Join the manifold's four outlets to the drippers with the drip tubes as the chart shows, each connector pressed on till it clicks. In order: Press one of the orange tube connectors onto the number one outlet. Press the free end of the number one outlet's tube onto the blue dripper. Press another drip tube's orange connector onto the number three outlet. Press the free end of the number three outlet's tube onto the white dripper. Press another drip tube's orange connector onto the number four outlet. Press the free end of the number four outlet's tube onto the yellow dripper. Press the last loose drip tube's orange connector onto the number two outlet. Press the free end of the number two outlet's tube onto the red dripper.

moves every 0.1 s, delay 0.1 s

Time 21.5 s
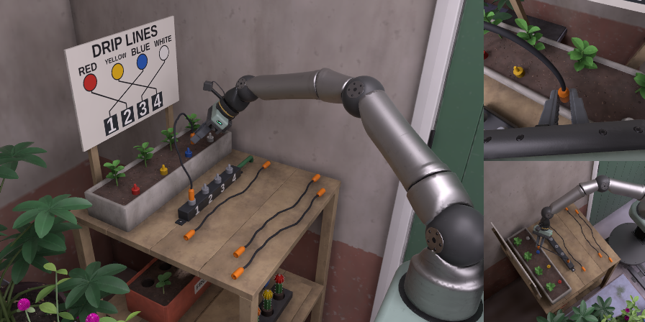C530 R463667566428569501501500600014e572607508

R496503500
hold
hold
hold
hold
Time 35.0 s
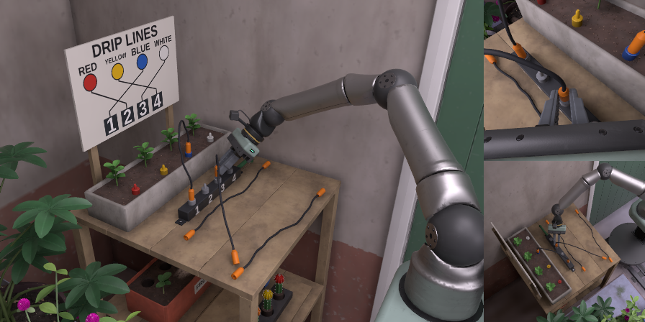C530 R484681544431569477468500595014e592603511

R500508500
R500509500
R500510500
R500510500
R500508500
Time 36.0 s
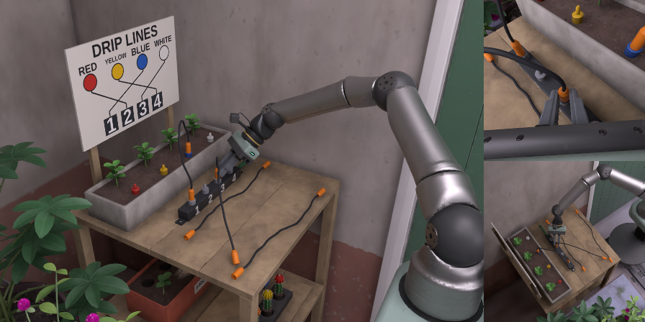C530 R484683544431569477468500595014e592605512

R500497500
hold
hold
R500500500500500500500
hold
hold
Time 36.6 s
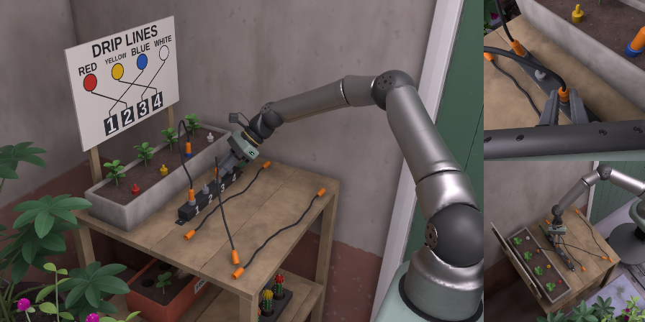C530 R484683544432570477468500595014e591604512

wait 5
R500500500500500500519
hold
hold
hold
R501500500
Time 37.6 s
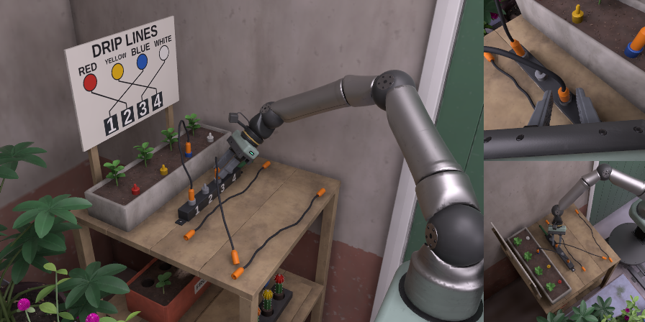C530 R484683544432570477468500595033e591604512

R510496501500500501500
R523490501500501501500
R530487488501506498500
R529488470502512493504
R520492459502518488500
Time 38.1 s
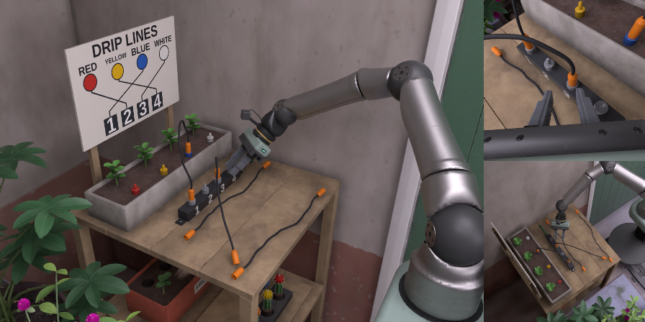C530 R494679541432571482474500597033e599597509

R511496458501522484500
R505499458500525482497
R503499458500526482500e449453433
R501497458498526483500e453467436
R499497459496526483500e459479444
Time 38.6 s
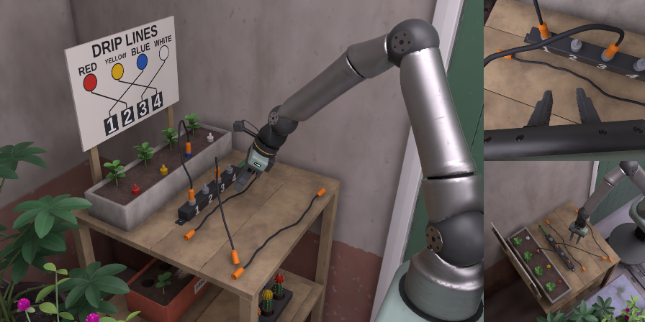C530 R499677518454589508518500598034e585567480

R499499460494526483500e464488453
R498500460493526483500e467495461
R497501459491526484500
R496501459490526485500
R497503459489526487500
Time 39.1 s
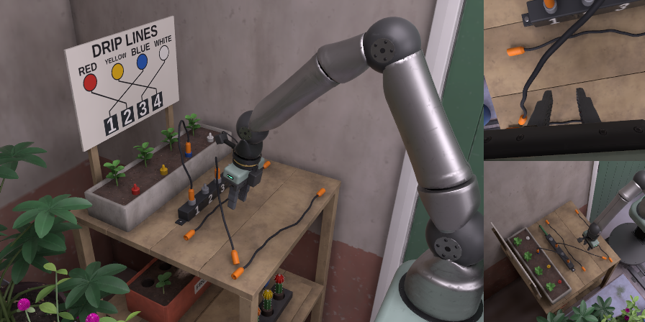C530 R498677495488599509563501577034e567561456

R497504457487526488500
R498507454487524490500
R497511452488521492500
R498514460492513495500
R498516474496505498500
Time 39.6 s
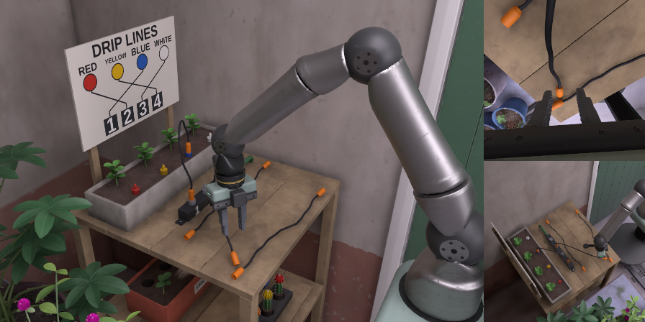C530 R496681470506599488590499543034e557564451

R499510487
R500504496
hold
hold
R500500500
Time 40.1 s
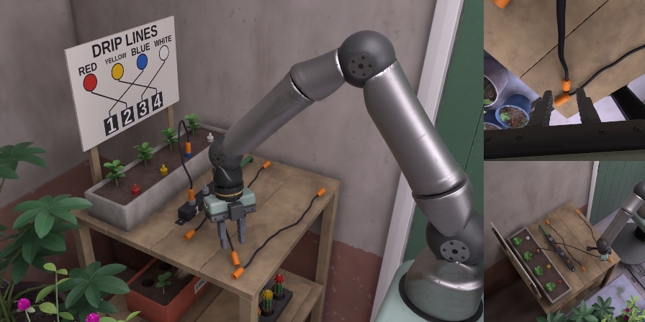C530 R496684466507599486591499541034e555565451

hold
R500501500500501500500
R502508499499503500500
R504514498498506499500
R503516498498507499500
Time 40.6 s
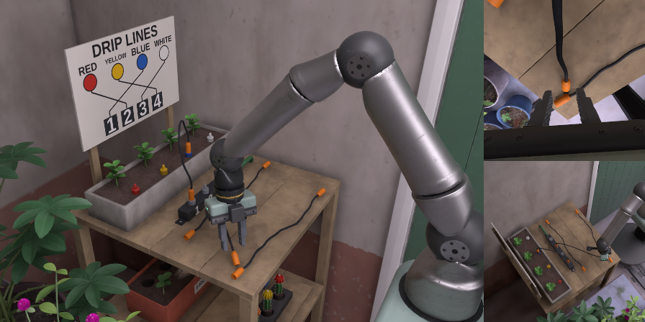C530 R496687465507599485592500538034e554566451

R502515498498506500500
R501514499
R500511499500501500500
R500508499
R500505500
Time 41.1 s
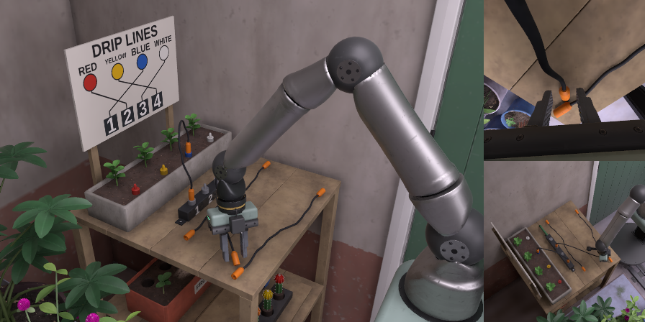C530 R497694464506598482595500531034e551569453

R500503500
hold
hold
R500499500500500500465
hold
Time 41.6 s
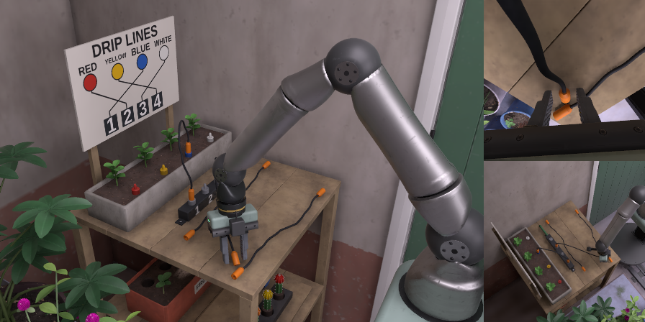C530 R497695464506598483595500531033e550569454

hold
hold
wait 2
R500490506
R499480513
R497474527
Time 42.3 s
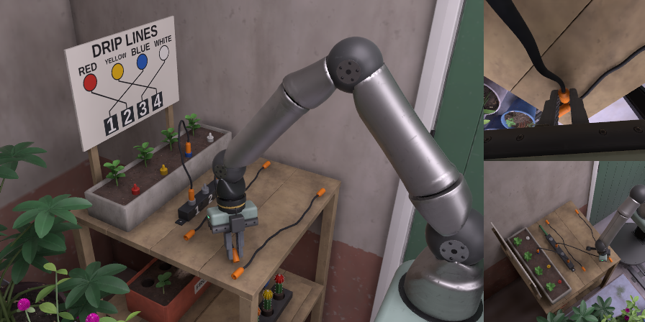C530 R497692466506598483595500531014e551569454

R495473541
R496474551
R497477554501499500500
R497480557504496502500
R497483558508492504500
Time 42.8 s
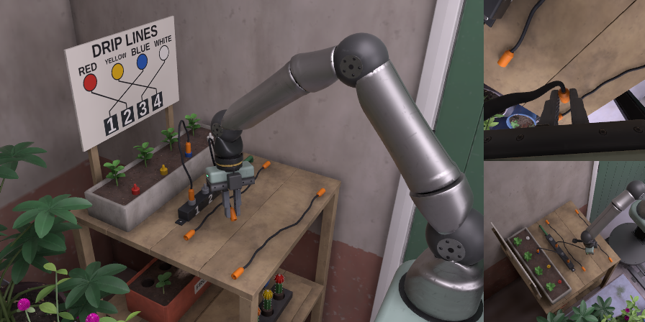C530 R495678491506599484594500533014e555569460

R496484559513488506500
R496484559516485507500
R496485559517483509500
R496486559517483511500
R495488559516483512500
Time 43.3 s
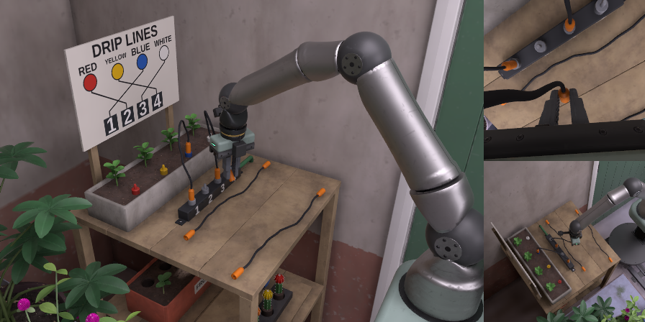C530 R493670523493599509583500556014e558570466

R495490558515483513500
R493492557514483514500
R492492557513483515500
R491492558512483515500
R489492558510484516500
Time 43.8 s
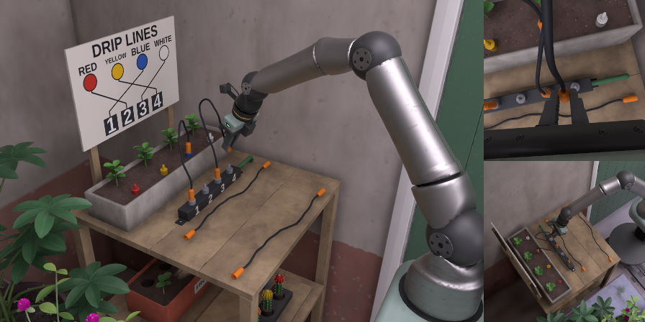C530 R490664555464589528560500580014e567573478

R486495557509484516500
R484499557508485516500
R479505553506489513500
R475510546503494509500
R476513529502497505500
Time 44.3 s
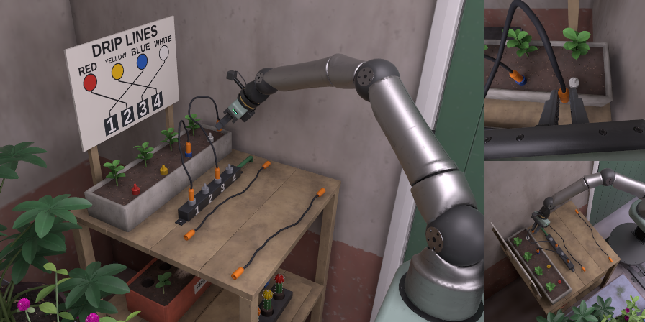C530 R482664586436573526538500593014e577595503

R482513514501499502500
R490507505
R495503501
hold
hold
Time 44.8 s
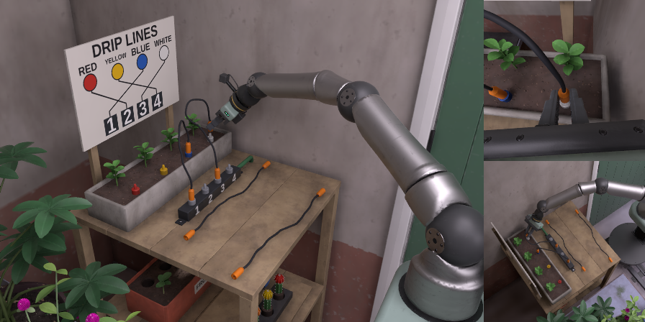C530 R476668592434571526536500593014e570610508

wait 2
R500501500
R500503501500500501500
R499505501
R499505501500500501500
R500505500
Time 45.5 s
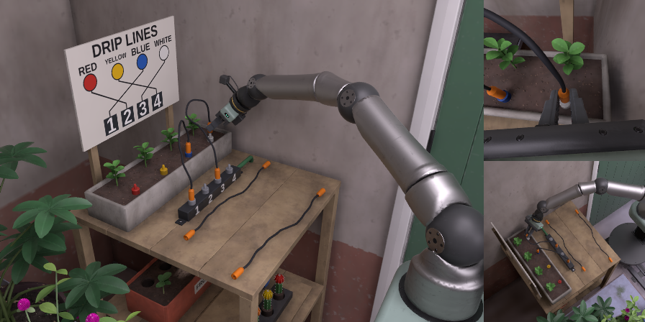C530 R475670592433570526536500593014e571611509

R501505500
R500506500
R500506500
R500506500
R500507500
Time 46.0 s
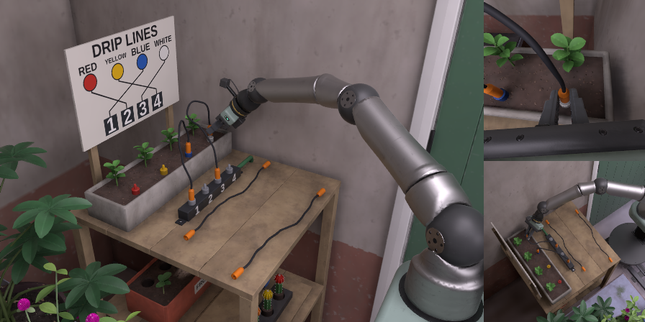C530 R475672592433570526536500593014e571612509

R500507500
R500508500
R499510500
R499512500500500499500
R499513500
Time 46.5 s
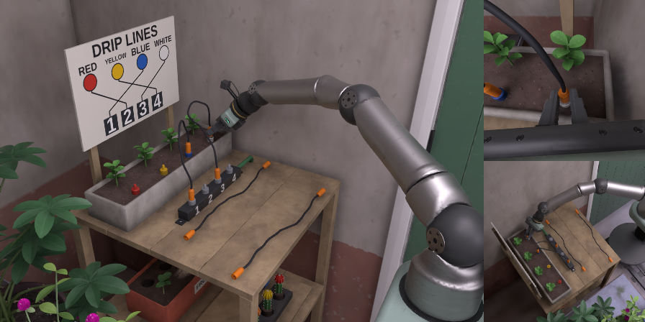C530 R475673592432569527537500593014e571612510

hold
R499508500
R499506500
R499504500
R499502500
R499500500
R499499500
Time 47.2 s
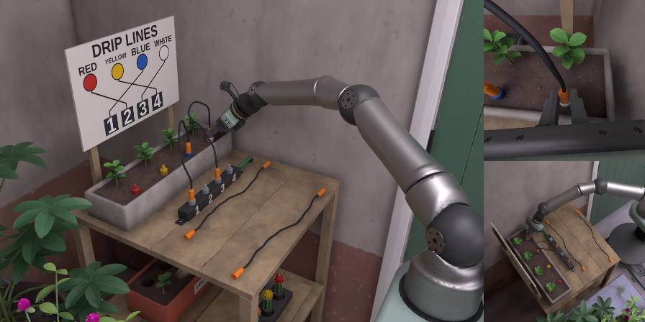C530 R475674592433569527536500593014e571612510

hold
R499498500
hold
hold
R500500500
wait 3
R500500500500500500519
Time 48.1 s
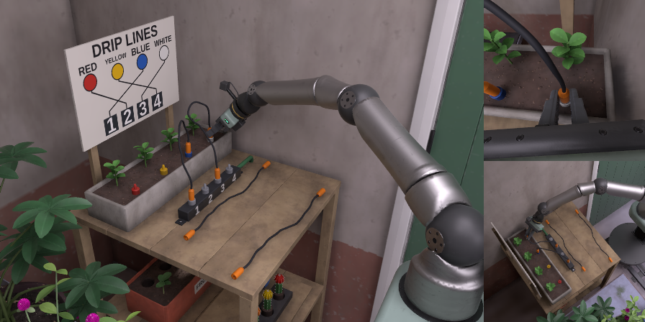C530 R475674592433570526536500593014e571612510

hold
hold
R500500500
R504498498
R512493492
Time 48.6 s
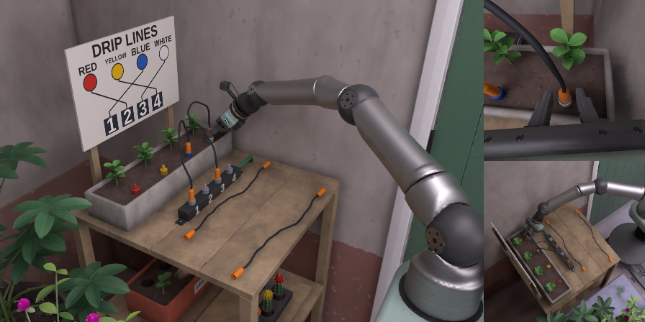C530 R475674592433570526536500593033e571612510

R520488483
R522486469500500500504
R523488462499499499500
R526492467498497497500
R526497477497492492500
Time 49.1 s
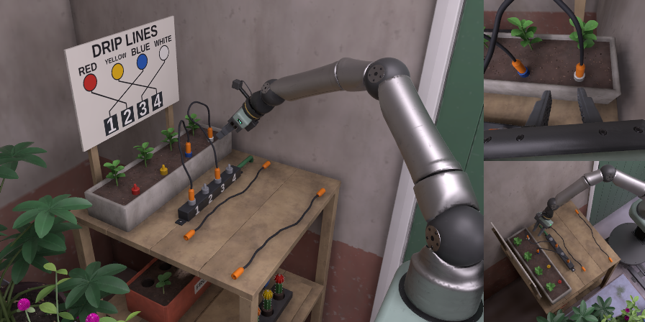C530 R486668578434570526536500593037e584594505

R522501486496486486500
R518502492495482481500
R517503496496481478503
R517502497498480477500
R517502498499480476495
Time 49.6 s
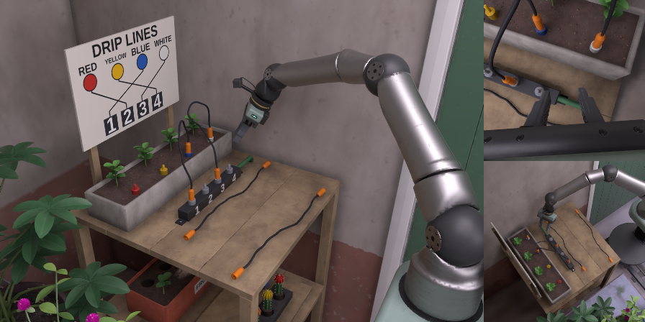C530 R498668572454589504508499600040e583591503

R517504499501480476500
R516505499503480477500
R516505500505480477500
R515506500506480477500
R514507501508480478500
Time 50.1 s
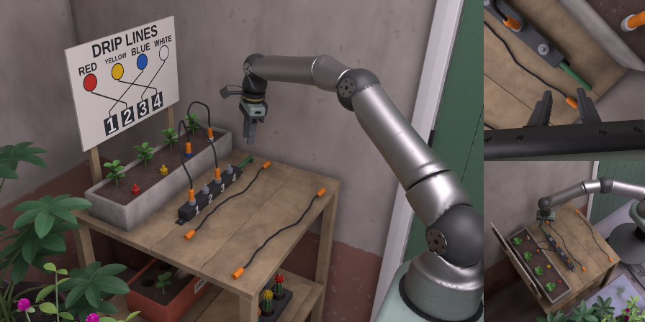C530 R508670572495600500470499595035e568600503

R514508502510480479500
R513509503511480480500
R512510503513480481500
R511511503515480482500
R510511503516480483500
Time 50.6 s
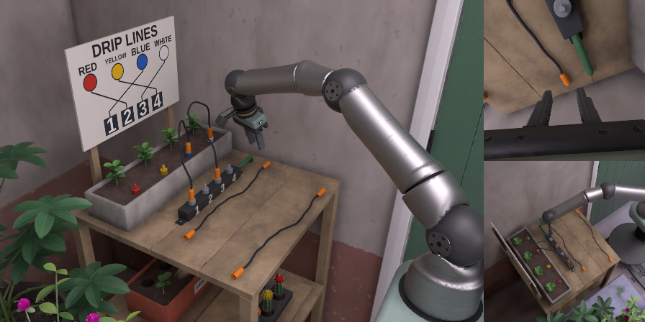C530 R515675573528593524436499577035e559598496

R508513504516481484500
R508515505517482486500
R508518506515484489500
R506519506509490494500
R505517505504495498500
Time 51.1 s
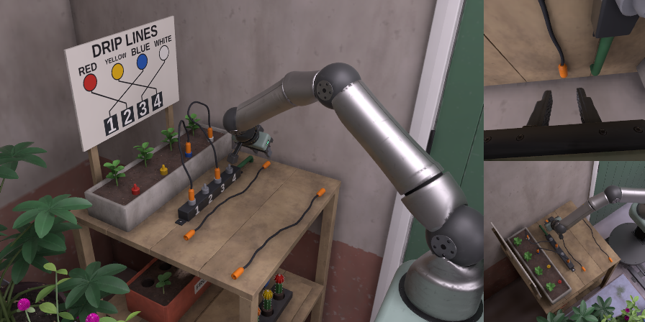C530 R520683576535573559414500552035e552592487

R503509503
hold
hold
hold
R501507503500501500500
R502515506500502500500e499512508
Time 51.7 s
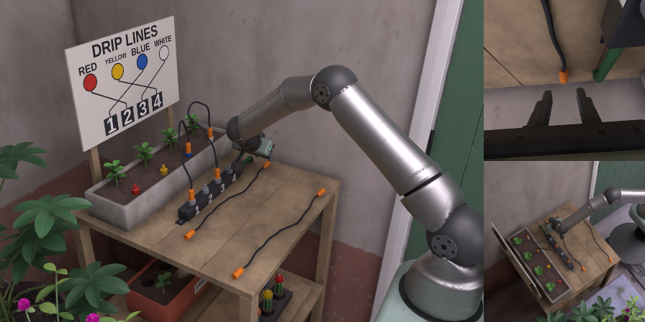C530 R521686577534571561413499549035e551593487

R504517506500502500500e499513509
R504514505
R503511504
R502509504
R502506502
